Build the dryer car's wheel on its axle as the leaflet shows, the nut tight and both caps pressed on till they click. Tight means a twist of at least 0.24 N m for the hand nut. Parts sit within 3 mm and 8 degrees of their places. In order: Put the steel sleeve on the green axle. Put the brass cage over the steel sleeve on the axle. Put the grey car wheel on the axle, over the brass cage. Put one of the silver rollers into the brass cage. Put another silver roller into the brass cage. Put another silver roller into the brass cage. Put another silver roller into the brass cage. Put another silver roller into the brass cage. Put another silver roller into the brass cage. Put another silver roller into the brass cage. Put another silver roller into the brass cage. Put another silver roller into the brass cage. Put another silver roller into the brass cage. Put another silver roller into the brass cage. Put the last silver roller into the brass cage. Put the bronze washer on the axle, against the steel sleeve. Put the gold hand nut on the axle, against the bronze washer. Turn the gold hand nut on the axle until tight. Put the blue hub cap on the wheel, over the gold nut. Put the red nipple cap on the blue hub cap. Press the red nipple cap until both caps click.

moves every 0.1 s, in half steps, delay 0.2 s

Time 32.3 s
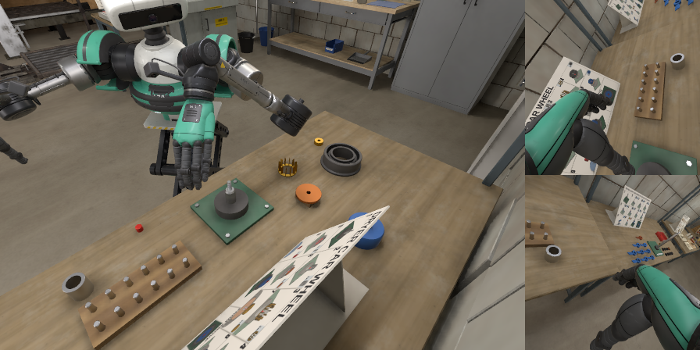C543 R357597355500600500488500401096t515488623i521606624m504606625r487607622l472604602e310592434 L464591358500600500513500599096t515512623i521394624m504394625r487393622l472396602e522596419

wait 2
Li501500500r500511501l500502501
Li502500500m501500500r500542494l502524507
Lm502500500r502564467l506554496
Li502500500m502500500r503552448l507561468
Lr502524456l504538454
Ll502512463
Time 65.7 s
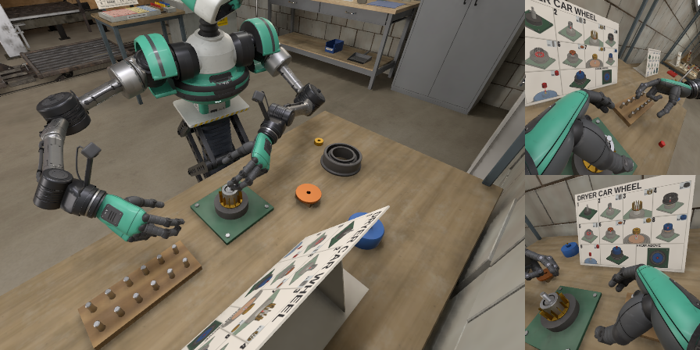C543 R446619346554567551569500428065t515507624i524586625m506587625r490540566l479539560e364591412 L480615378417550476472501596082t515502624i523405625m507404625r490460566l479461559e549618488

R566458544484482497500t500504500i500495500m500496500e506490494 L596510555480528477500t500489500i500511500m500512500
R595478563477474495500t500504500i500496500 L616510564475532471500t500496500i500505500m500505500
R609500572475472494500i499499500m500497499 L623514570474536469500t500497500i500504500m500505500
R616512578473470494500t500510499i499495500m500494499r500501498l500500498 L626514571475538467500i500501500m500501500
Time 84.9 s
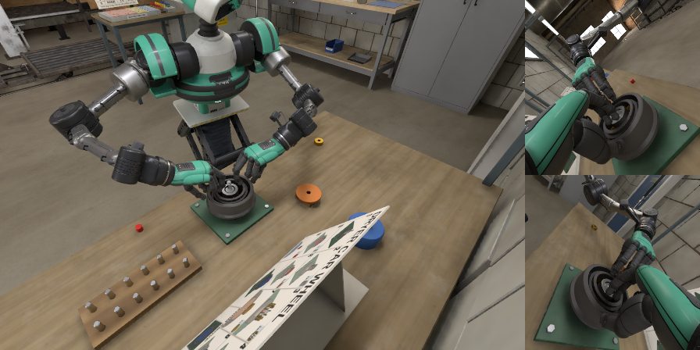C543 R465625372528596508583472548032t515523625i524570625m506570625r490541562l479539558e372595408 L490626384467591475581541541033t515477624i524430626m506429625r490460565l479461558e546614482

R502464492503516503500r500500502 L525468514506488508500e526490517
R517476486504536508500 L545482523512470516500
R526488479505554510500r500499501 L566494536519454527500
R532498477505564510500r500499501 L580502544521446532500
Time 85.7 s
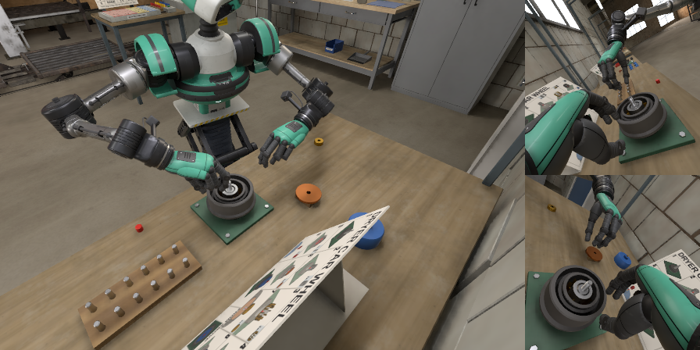C543 R471616365520598501598480499033t515523624i524571625m506571625r490540566l478539559e370590408 L510618396455585473544547577033t515477624i524430626m506429625r490460566l479461559e560618505

R536502472505568512500 L577504547523444534500
R538500472505568512500 L577502549523446534500
R538500472505568512500e557494472 L575502547523446534500
R537500470505568512500e568492471 L576502545523444534500
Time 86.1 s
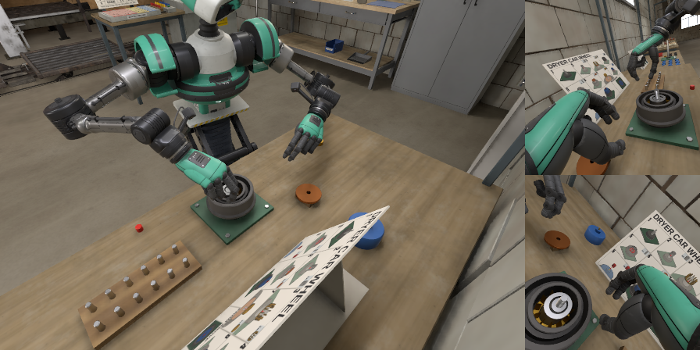C543 R479616358511599499585490449033t515523624i524571625m506571625r490540566l478539559e377590404 L527618406447577466494537593033t515477624i524430626m506429625r490460566l479461559e565617524

R533500468505566512500e574492473 L577502547523444532500
R529502475503554511500 L577500547523446532500
R520502483501540509500 L574502546521448532500e509462559
R511500493500522506500 L559502538517458526500
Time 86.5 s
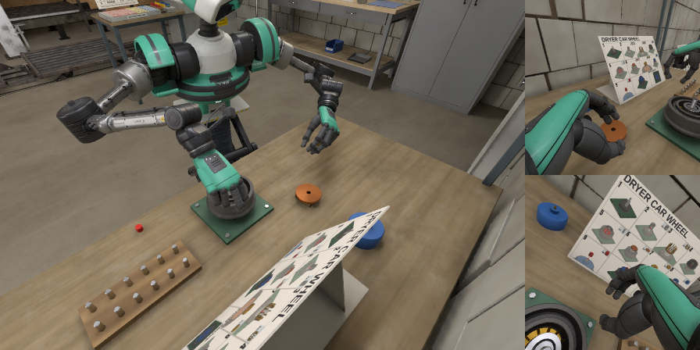C543 R485617352503600500556498417033t515523624i524571625m506571625r490540566l478539559e391588399 L543618415445571456452517586033t515477624i524430626m506429625r490460566l479461559e567612540

R503500497499510502500 L544502526513468519500
R500500500 L521500513507482511500
R498500499500500500500 L507500504
hold
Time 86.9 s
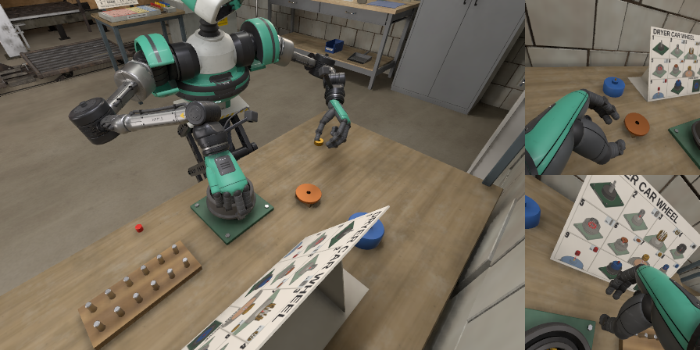C543 R486617351501600500547499412033t515523624i524571625m506571625r490540566l478539559e395588398 L552619421446567449432502574033t515477624i524430626m506429625r490460566l479461559e568607547

R500500500
hold
hold
hold
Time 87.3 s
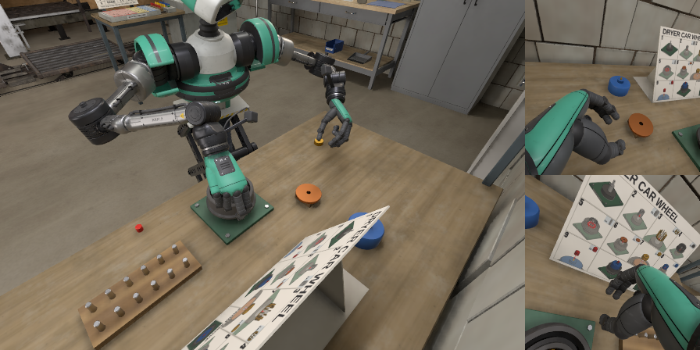C543 R486617351500600500547500412033t515523624i524571625m506571625r490540566l478539559e395588398 L552619421446567449432501573033t515477624i524430626m506429625r490460566l479461559e568607547

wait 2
B499498501
B497490501
R499500502 B494479501
B491468501
B488459501
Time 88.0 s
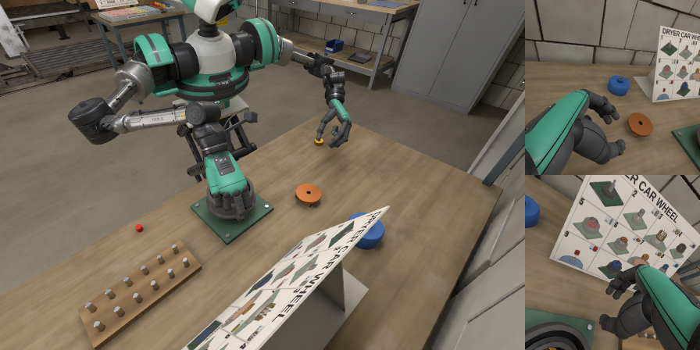C543 R484617350500600500547500412033t515523624i524571625m506571625r490540566l478539559e391588396 L550619420446567449432500573033t515477624i524430626m506429625r490460566l479461559e564607546

R492500498 B487453501
R496500499 B486450501
B486449501
B486451502
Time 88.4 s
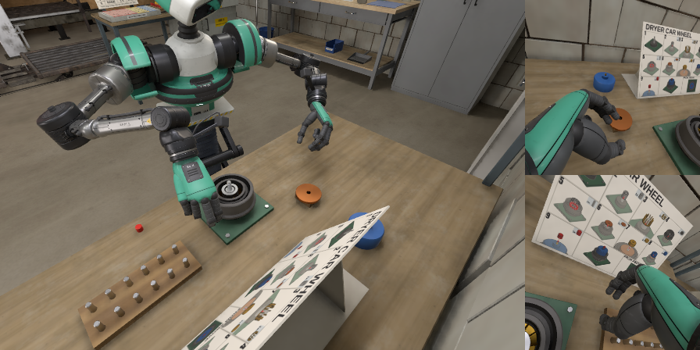C543 R465617344500600500548500412033t515523624i524571625m506571625r490540566l478539559e374588390 L531619414446567449431501573033t515477624i524430626m506429625r490460566l479461559e546607540

B487457502
B489465501
B493475500
B496486500
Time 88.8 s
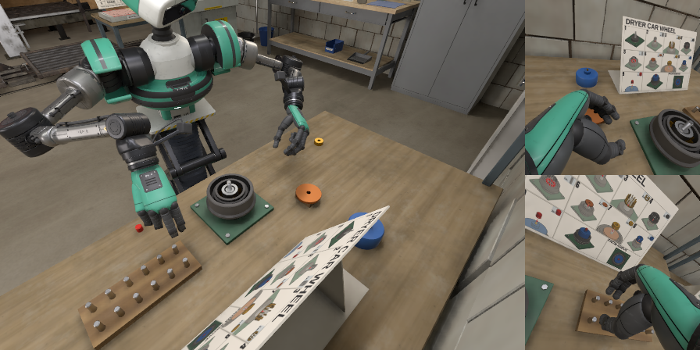C543 R448617339501600500548500412033t515523624i524571625m506571625r490540566l478539559e356588385 L513618409447567449431501572033t515477624i524430626m506429625r490460566l479461559e529607536

hold
hold
hold
hold
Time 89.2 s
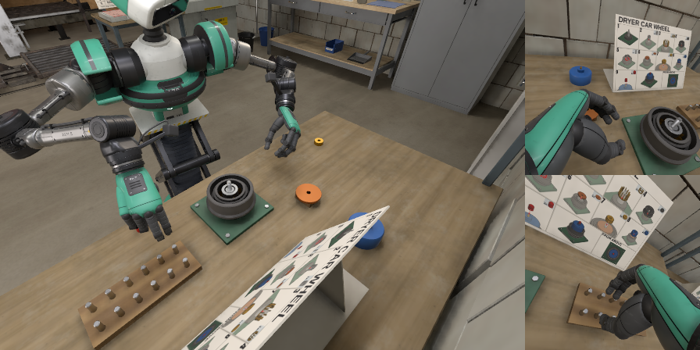C543 R445617338500600500548500412033t515523624i524571625m506571625r490540566l478539559e353588384 L510619408447567448431501572033t515477624i524430626m506429625r490460566l479461559e525607534

hold
hold
hold
R502502501
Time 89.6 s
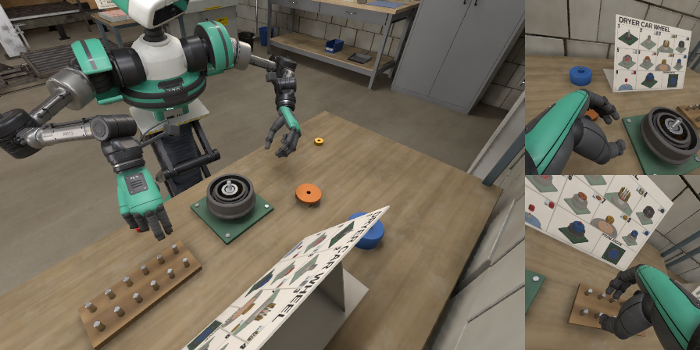C543 R445617338500600500548500412033t515523624i524571625m506571625r490540566l478539559e353588384 L510619408447567448431501572033t515477624i524430626m506429625r490460566l479461559e525607534

R502512501 L505500504
R502526501 L509500505
R503538503
R505544504
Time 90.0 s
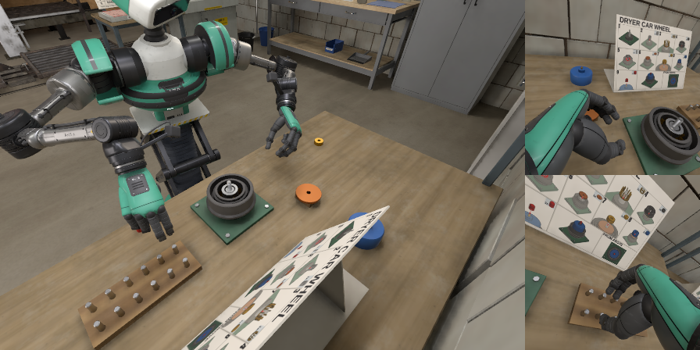C543 R446620338500600500548500412033t515523624i524571625m506571625r490540566l478539559e353589384 L512619409447567448431501572033t515477624i524430626m506429625r490460566l479461559e525606535

R504540501
R502530501 L500500500
R500516500
hold
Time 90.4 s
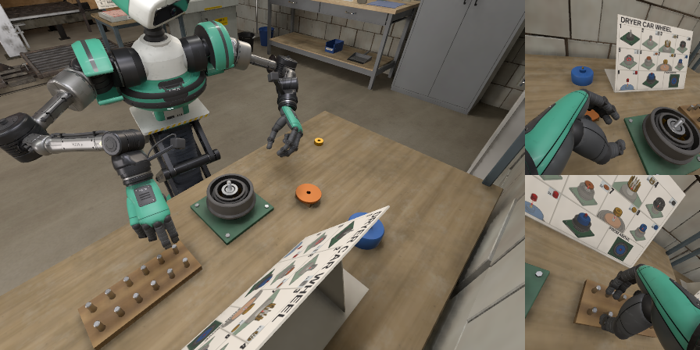C543 R446628338500600500548500412033t515523624i524571625m506571625r490540566l478539559e353592384 L512619409447567448431501572033t515477624i524430626m506429625r490460566l479461559e525606535

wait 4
R498498499
hold
hold
hold
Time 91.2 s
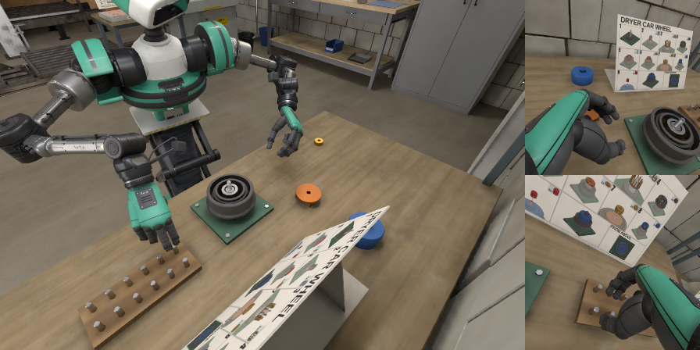C543 R446628338500600500548500412033t515523624i524571625m506571625r490540566l478539559e353592384 L512619409447567448431501572033t515477624i524430626m506429625r490460566l479461559e525606535

R499514502t500501500i500499500m500499500
R499530502t500508499i499496499m500496499r500500499l501500499
R499546502t500502500i500499500m500499500r500500501l501500500
R500550500t501508498i500496499m500496499r500500499l500500499
R500544500t500498501i500500501m500500501r500500501l500500501
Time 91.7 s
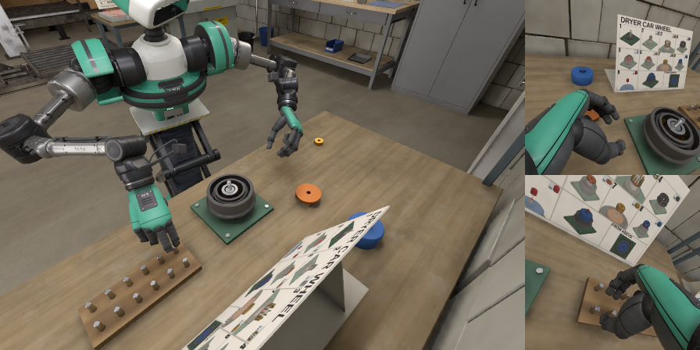C543 R446632338500600500548500412027t515527624i523568625m506568625r490540565l479539559e352594385 L512619409447567448431501572033t515477624i524430626m506429625r490460566l479461559e525606535

R500532500
R500516500
hold
hold
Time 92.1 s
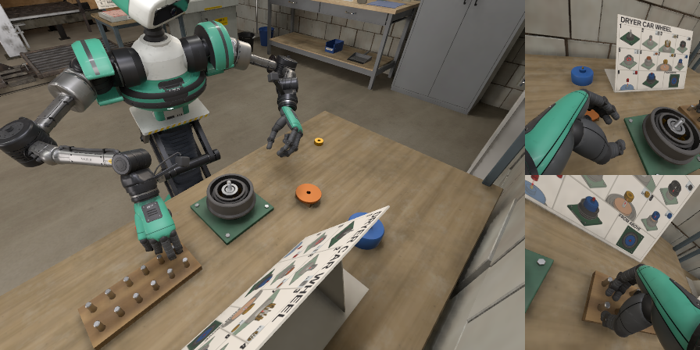C543 R446640338500600500548500412027t515526624i523568626m506568626r490540566l479539560e352597385 L512619409447567448431501572033t515477624i524430626m506429625r490460566l479461559e525606535

hold
L482502490514496490500t500494500i500506500m500505500
L462504480527490479500
L443506467540484466500i500506500m500505500
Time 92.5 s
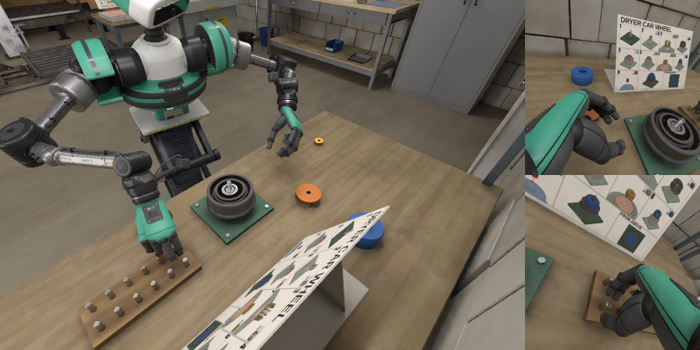C543 R446640338500600500548500412028t515525625i523568626m506568626r490540566l479539560e352597385 L511619409448570450431500572031t515476624i524431626m506430625r490460566l479461559e525607533

L435508461548482461500t500495500i500506500m500505500
L429508459554480456500t500496500i500506500m500505500
L428508461554480456500t500496500i500506500m500505500
L432516464552482455500t500496500i500507500m500505500
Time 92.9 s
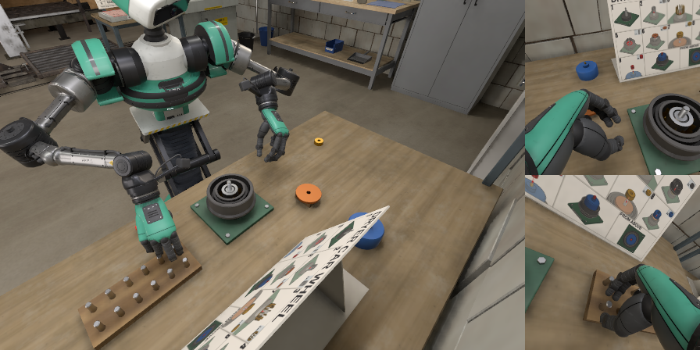C543 R446640338500600500548500412028t515525625i523568626m506568626r490540566l479539560e352597385 L498622402477594475421497561015t515469624i524440626m506438625r490460566l479461559e524611505

R499500502 L441524469546484460500t500496500i500506500m500505500
L460534479531490474500t500496500i500507499m500505500
L480536490t500495500m500505500
L494526498t500495500m500505500
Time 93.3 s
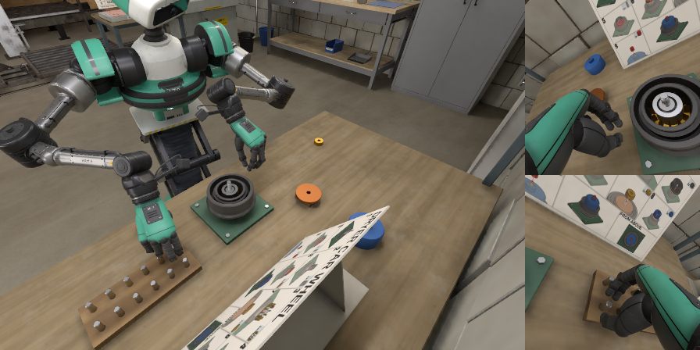C543 R446640338500600500548500412028t515525625i523568626m506568626r490540566l479539560e352597385 L489627397500600499415501553005t515465624i524447626m506443625r490460566l479461559e515607477

Lt500495500m500505500
Lt500495500
Lt500497499i499502500m500502499
Lt501492497i498504499m500504498r500499498l500499498
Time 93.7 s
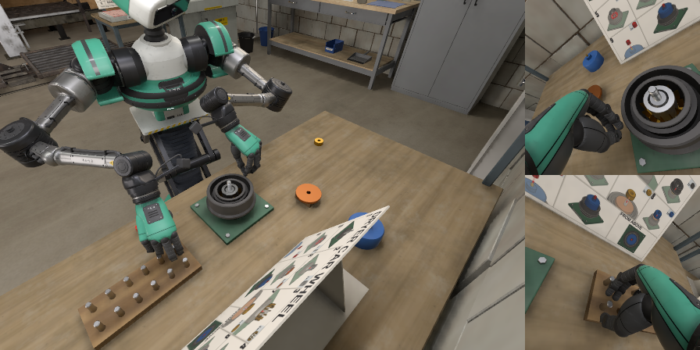C543 R446640339500600500548500412028t515525625i523568626m506568626r490540566l479539560e352597385 L489630397500600500415500553000t515460625i524449625m506449626r490460566l479461559e514608477

Lt501488496i498506498m499506497r500500497l501500497
L500500500t501489496r500500497l501499497
L499500497r500500497l501499498
L495500494r500500497l501500498e499492496
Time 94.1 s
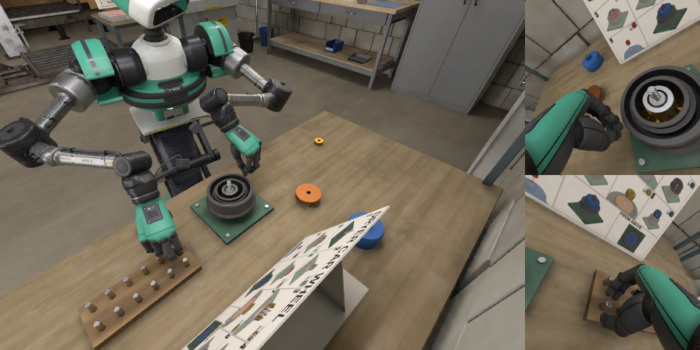C543 R446640338500600500548500412028t515525625i523568626m506568626r490540566l479539560e352597385 L489630397500600500415500553000t515457624i524450625m506450625r490460563l479461557e514608477

L494498494r500500497l500500498
L495498494r500500497l500500498
L497500497r500499497l500500498
Lr500499497l500499498
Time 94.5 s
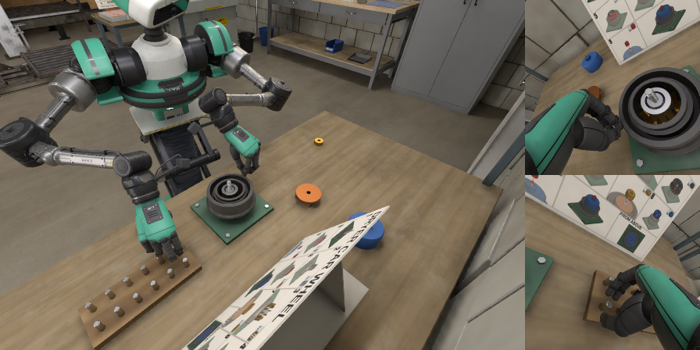C543 R446640338500600500548500412028t515525625i523568626m506568626r490540566l479539560e352597386 L488630396500600500415500553000t515457624i524450625m506450625r490460560l479460554e514607476

Ll500499498
Lr500499498
Ll500499499
Lr500499499
Lr499499499
L497500497r499499499
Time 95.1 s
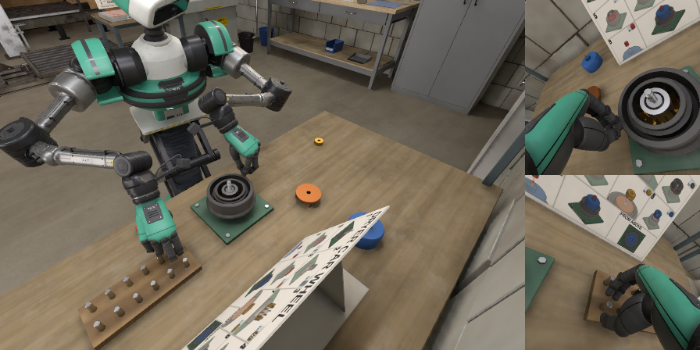C543 R446640338500600500548500412028t515525625i523568626m506568626r490540566l479539560e352597386 L488630395500600500415500553000t515457624i524451625m506450625r490458556l478458551e513607476

hold
hold
Lr500499500
L495500496
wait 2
L494500494
hold
L494498492
hold
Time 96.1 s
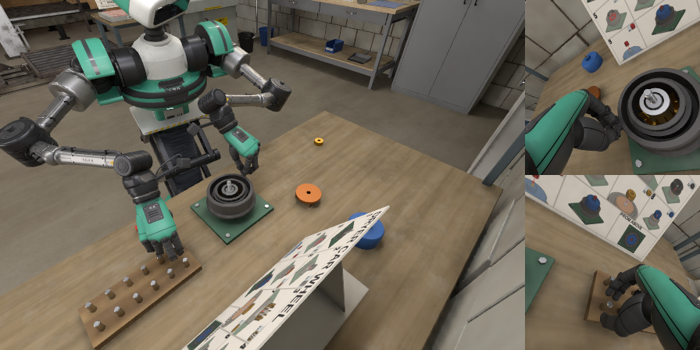C543 R446640339500600500548500412028t515525625i523568626m506568626r490540566l479539560e352597386 L488630395500600500415500553000t514457624i523451625m506450625r490457556l478458551e513607475

hold
L495500496
hold
L496498499t502492497i499502499m500502498
L499494502t501502499i501492501m501494500r500500503l501501503
L503484505497500501500t501513500i501486501m501484501r500504506l501502507
